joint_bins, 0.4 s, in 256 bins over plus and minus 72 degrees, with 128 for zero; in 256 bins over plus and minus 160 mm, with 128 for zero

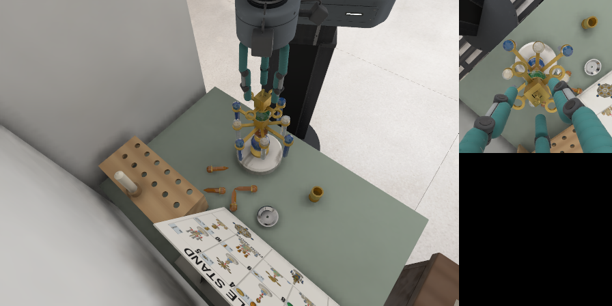R joints -49 89 17 121 -12 48 -25, 393 -76 286, 0 0 -100, 46 89 0, 52. Torso joints 871. Base. Camera 792 -32 706, -48 -17 -86, -21 97 -7

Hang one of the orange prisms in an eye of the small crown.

131 124 119 123 123 145 123 103 128 128 128 128
